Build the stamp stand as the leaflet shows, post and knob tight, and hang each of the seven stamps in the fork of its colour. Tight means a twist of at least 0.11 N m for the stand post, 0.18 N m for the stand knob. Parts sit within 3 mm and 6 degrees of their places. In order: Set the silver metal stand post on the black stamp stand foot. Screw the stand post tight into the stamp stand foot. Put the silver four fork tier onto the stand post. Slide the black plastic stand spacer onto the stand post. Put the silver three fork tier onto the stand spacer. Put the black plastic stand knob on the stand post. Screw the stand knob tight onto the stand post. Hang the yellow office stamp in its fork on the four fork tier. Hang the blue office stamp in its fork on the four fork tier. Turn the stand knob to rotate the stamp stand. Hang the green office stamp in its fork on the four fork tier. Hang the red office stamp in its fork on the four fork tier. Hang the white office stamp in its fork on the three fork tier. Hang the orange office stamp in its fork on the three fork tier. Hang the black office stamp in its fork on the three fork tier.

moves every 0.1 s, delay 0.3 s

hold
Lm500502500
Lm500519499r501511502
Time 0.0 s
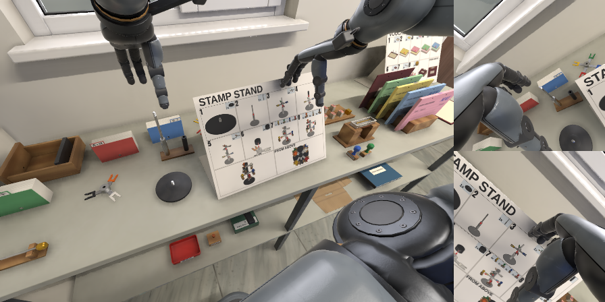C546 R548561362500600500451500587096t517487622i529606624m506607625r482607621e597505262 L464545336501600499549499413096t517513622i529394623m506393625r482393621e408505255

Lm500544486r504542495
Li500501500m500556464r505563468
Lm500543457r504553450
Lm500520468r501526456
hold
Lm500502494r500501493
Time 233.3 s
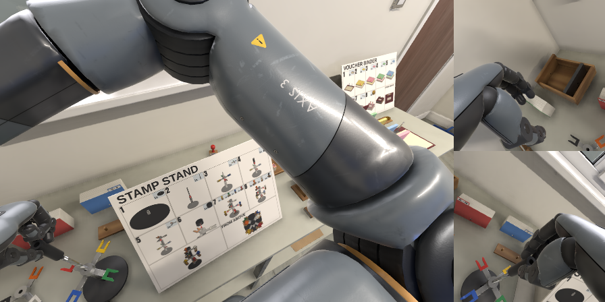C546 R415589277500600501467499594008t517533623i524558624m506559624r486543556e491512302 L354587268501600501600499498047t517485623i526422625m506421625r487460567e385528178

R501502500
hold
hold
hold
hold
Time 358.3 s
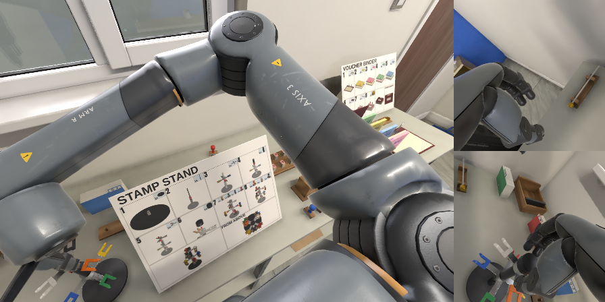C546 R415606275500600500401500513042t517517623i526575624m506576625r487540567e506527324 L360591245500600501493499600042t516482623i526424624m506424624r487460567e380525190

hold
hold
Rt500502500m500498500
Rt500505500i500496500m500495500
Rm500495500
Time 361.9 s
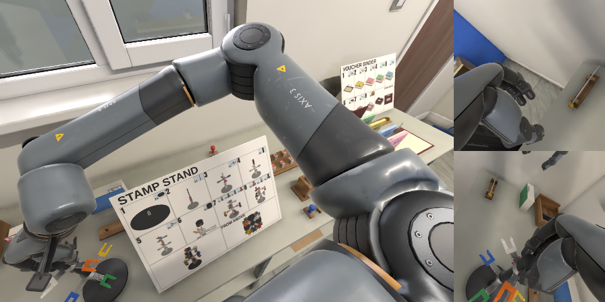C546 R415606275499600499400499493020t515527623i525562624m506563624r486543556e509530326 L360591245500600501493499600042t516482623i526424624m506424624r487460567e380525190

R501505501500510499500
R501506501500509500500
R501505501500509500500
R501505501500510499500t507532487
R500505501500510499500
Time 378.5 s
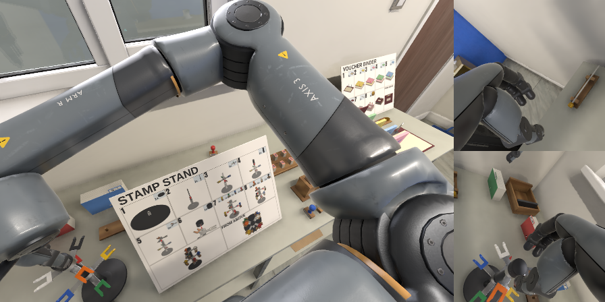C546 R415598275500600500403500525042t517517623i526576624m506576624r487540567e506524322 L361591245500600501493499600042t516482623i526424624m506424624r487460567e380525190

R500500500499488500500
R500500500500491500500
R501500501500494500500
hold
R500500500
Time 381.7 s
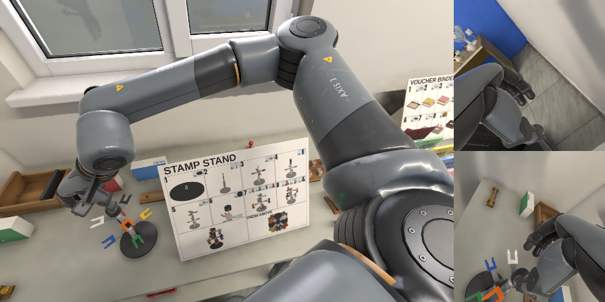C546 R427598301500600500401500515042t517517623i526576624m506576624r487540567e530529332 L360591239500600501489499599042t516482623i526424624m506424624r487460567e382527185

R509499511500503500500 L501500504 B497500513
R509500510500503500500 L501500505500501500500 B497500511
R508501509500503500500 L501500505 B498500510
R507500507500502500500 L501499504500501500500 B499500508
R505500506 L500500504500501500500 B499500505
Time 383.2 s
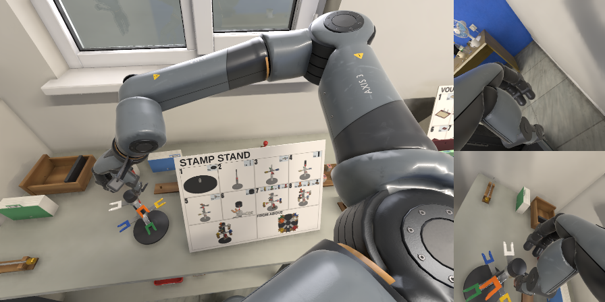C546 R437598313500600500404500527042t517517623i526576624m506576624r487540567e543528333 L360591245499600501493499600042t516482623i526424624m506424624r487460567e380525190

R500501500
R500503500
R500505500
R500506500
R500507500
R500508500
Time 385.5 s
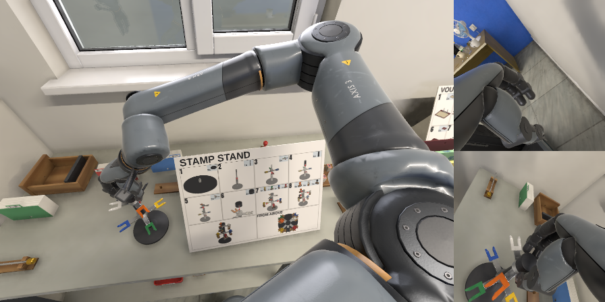C546 R436606313500600500404500526030t517523623i526571624m506569624r487540567e541531334 L360591245499600501493499600042t516482623i526424624m506424624r487460567e380525190

R500501500i500496500m500499500
Rt501507499i500498500m500497499
Rt502522494i500494498m500492496r500500497
R501500500t503531489i499489496m500488494
Rt503529490i499488496r500500497
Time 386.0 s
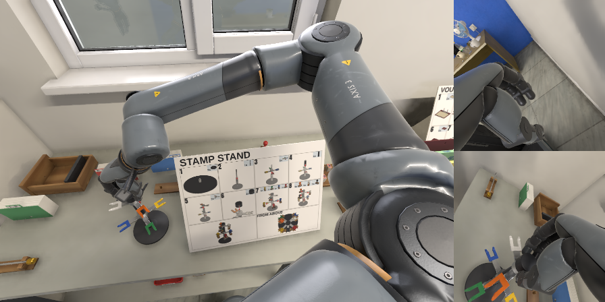C546 R436606313500600500404500526024t517524624i525565625m506564625r487540567e541531334 L360591245499600501493499600042t516482623i526424624m506424624r487460567e380525190

Rt504530489i499486495m500485494r500500497
Rt505532488i499484495m500484494r500500497
Rm500484493r500500497
Rt505532487r500500497
hold
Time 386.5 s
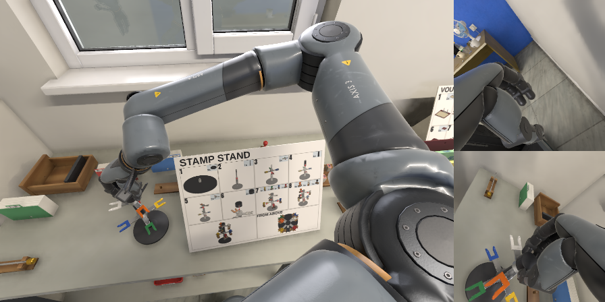C546 R436606313500600500404500526020t516528623i525565624m506563624r487541562e541531334 L360591245499600501493499600042t516482623i526424624m506424624r487460567e380525190

Rr500501497
hold
hold
Rr500501499
hold
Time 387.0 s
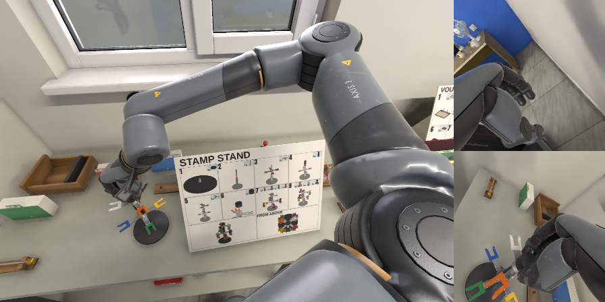C546 R436606313500600500404500526019t516528623i525565624m506563624r487541558e541531334 L360591245499600501493499600042t516482623i526424624m506424624r487460567e380525190

hold
hold
R500499500
R500498500
R500497500
hold
R500496500
R500495500
R500494500
R500493500
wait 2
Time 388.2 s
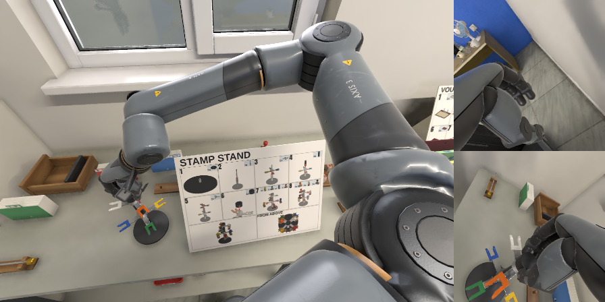C546 R437606313500600500404500526019t516528623i525565624m506563624r487542557e541531333 L360591245499600501493499600042t516482623i526424624m506424624r487460567e380525189

hold
hold
hold
hold
hold
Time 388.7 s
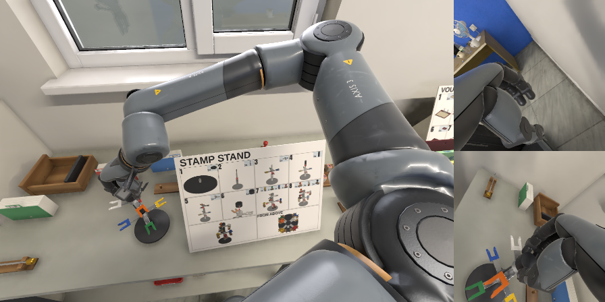C546 R437605313500600500404500527019t517528623i525566625m506563625r487542557e541531333 L360591245499600501493499600042t516482623i526424624m506424624r487460567e380525189

hold
hold
hold
hold
hold
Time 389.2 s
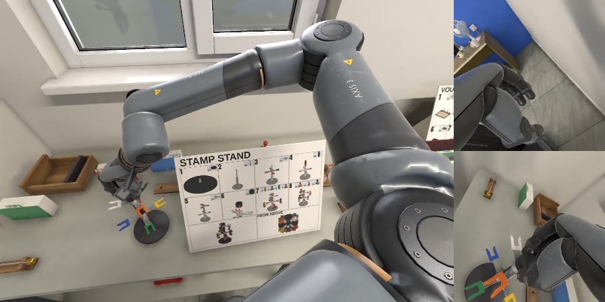C546 R437605313500600500404500526019t517529623i525566625m506563625r487542557e541531333 L360591245499600501493499600042t516482623i526424624m506424624r487460567e380525189

hold
hold
hold
R499495498
R498495498
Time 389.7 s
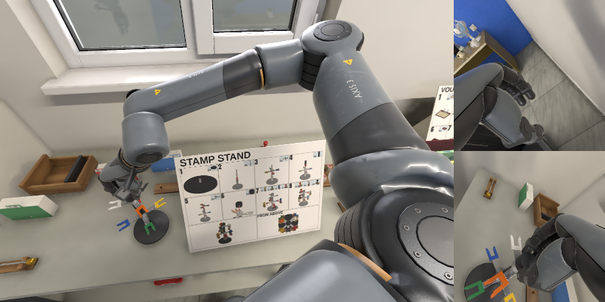C546 R437605313500600500404500526019t517529623i525566625m506563625r487542557e541531333 L360591245499600501493499600042t516482623i526424624m506424624r487460567e380525189

R498495498
R498495499500501500500
R499494499500505500500
R500491499500511500500
R500492499501517500500
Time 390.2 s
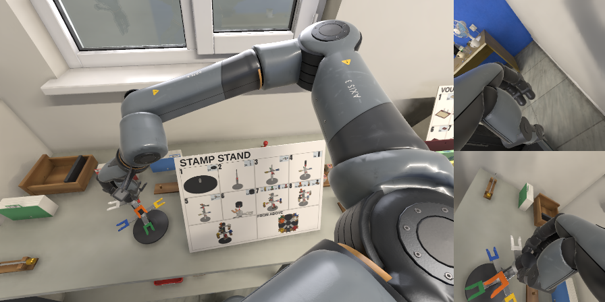C546 R436605312500600500404500526019t517529623i525566625m506563625r487542557e541531333 L360591245499600501493499600042t516482623i526424624m506424624r487460567e381525189

R500494499501521500500
R501496498500523500500
R501496498500524500500
R500495499501524500500
R500495500501523500500
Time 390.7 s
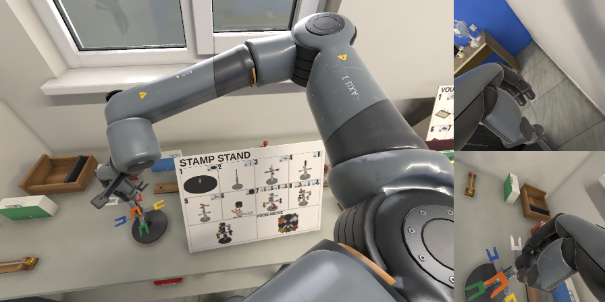C546 R435604313500600500413500549019t517529623i525566625m506563625r487542557e536528332 L360591245499600501493499600042t516482623i526424624m506424624r487460567e380525189

R500495500500523500500
R501495499500524500500
R501496499501524499500
R501496499500523499500
R500496499500523500500t505531488i499483494
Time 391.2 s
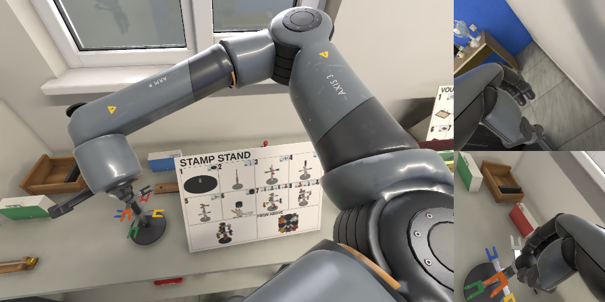C546 R435604313499600500443500582019t517529623i525566625m506563625r487542557e526526330 L360591245499600501493499600042t516482623i526424624m506424624r487460567e381525189

R500496500501524500500
R501496500501524500500
R501496499500523500500
R501495499500523500500
R501496499500523500500
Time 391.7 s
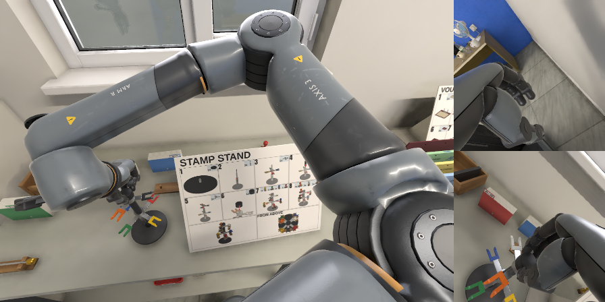C546 R435604313500600500485500599019t517529623i525566625m506563625r487542557e514527327 L360591245499600501493499600042t516482623i526424624m506424624r487460567e380525189

R501496499500523500500
R501496499500523499500e484499490
R501496499500524499500e483491486
R500495499500523500500t503530488e485488485
R500495500500523500500e486488486
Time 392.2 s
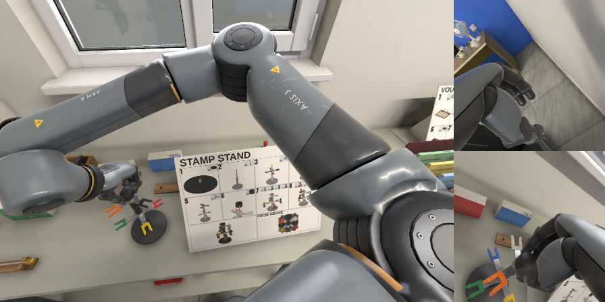C546 R435604313500600500529500596019t518529623i525566625m506563624r487542557e505530323 L360591245499600501493499600042t516482623i526424624m506424624r487460567e380525189

R501495500500523500500e488493488
R501495500500523500500e489495489
R501496500500523500500e490498491
R501495499500523500500e491497491
R501496499500523500500e493500493
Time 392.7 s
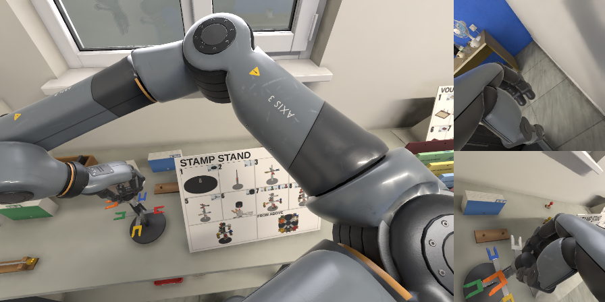C546 R435604313501600500568500573019t518529623i525566625m506563624r487542557e497526316 L361591245499600501493499600042t516482623i526424624m506424624r487460567e381525189

R501495499501523501500
R501495500500524501500e496504499
R501496500500524500500t502530488e495502497
R501496499500523500500
R501496499500523500500
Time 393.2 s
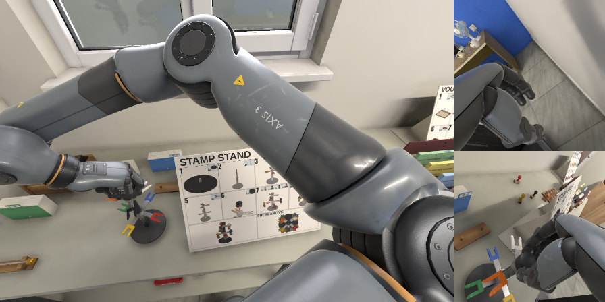C546 R436603313500600500593500536019t518529623i525566625m506563624r487542557e492527313 L361591245499600501493499600042t516482623i526424624m506424624r487460567e381525189

R501496499500523500500
R501496500500523500500
R501495500500523500500
R501495499500523501500e505504506
R501495499500523501500
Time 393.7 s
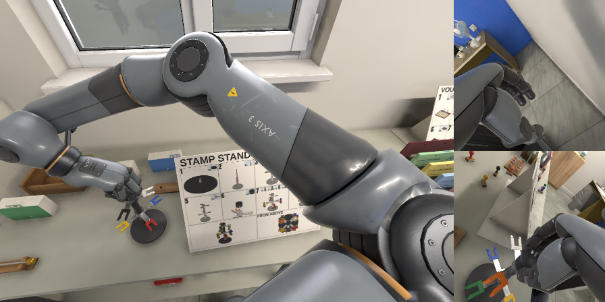C546 R436604313501600500600499491019t517529623i525566625m506563624r487542557e491531313 L361591245499600501493499600042t516482623i526424624m506424624r487460567e381525189

R501495499500524500500
R501496499500524500500
R501496500500523500500
R501496499500523501500
R501495499500523501500
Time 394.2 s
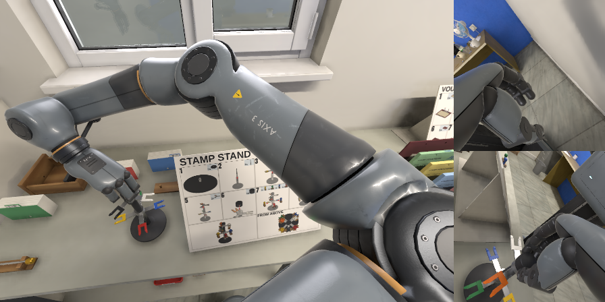C546 R436603313500600500588500453019t517529623i525566625m506563625r487542557e494534317 L361590245499600501493499600042t516482623i526424624m506424624r487460567e381525189

R501495499500523500500
R501496499499523500500e516497510
R501496499499524501500
R501495499500524501500
R501495499500523500500
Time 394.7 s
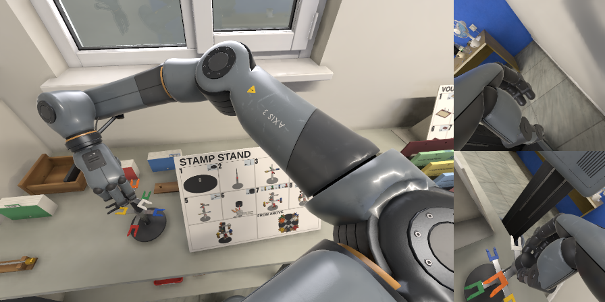C546 R436603313501600500555500416019t517529623i525566625m506563625r487542557e501536322 L360590245499600501493499600042t516482623i526424624m506424624r487460567e381525189

R501495499500523500500
R501495499500523501500
R501495499500523501500
R501495499500523500500
R501495499500519500500
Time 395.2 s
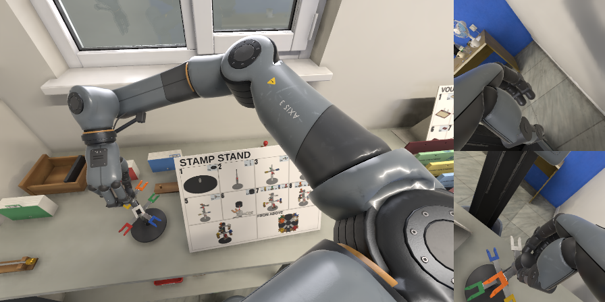C546 R436604313501600500512500401019t517529623i525566625m506563625r487542557e511535328 L360591245499600501493499600042t516482623i526424624m506424624r487460567e381525189

R501495499500513501500
R500495499500506501500
hold
R500495499500500500500
hold
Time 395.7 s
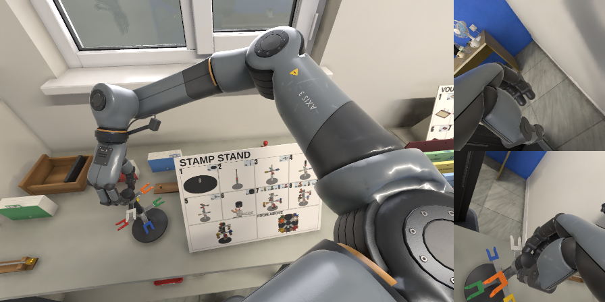C546 R436604312500600500475500403019t517529623i525566625m506563625r487542557e521533331 L360591245499600501493499600042t516482623i526424624m506424624r487460567e380525189

hold
R501497499500499500500
R501497499500498500500
R501497499500497500500
R501497499500497500500
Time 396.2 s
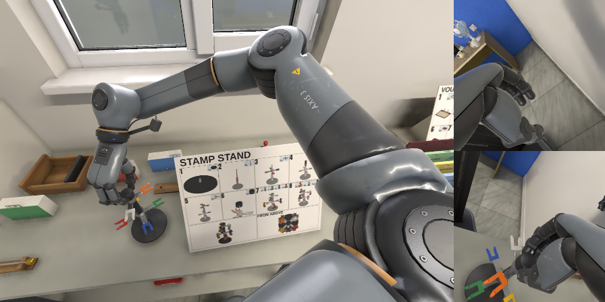C546 R436604313500600500474500404019t517529623i525566625m506563625r486542557e522533331 L360591245499600501493499600042t516482623i526424624m506424624r487460567e380525189

R501498499
hold
R501497499
R501497499
R501497499
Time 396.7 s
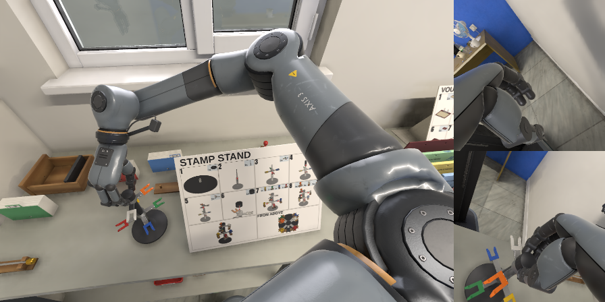C546 R436605312500600499478499403019t517529623i525566625m506563625r487542557e520534331 L361591245499600501493499600042t516482623i526424624m506424624r487460567e381525189

R500497499
R500498499
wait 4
R500496499
hold
hold
hold
R501496499i499482494
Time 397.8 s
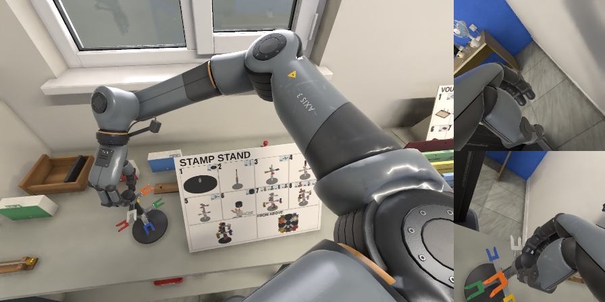C546 R436605313500600499477500403019t517529623i525566625m506563624r487542557e520534331 L360591245499600501493499600042t516482623i526424624m506424624r487460567e380525189

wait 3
R500499499t502521493i499487496m500489495
Rt500506499i500496499m500497499
R501499499t500499500i500501500m500501500
Rt500499500i500502500m500502500
Rt500500499i500503500m500502500
Rt500500499i500503500m500503500
Rt500497499i501506500m500507500r500499502
Rt501494500i501507500m500509500r500499505
